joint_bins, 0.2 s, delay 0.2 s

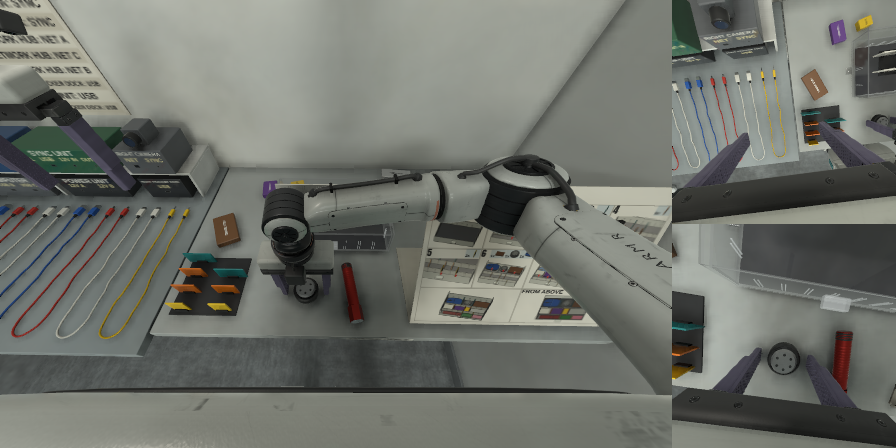R joints 78 2 -96 95 77 -84 95, 347 69 20, 0 0 -100, 0 -100 0, 82. L joints -30 121 32 90 117 -88 16, 444 436 257, 0 0 -100, 0 -100 0, 128. Torso joints 395. Base. Head 0 52. Camera 145 0 517, 62 0 -79, 0 -100 0

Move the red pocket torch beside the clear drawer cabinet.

128 128 128 128 128 128 128 150 128 128 128 128 128 128 128 255 128 128 128 128 128 128
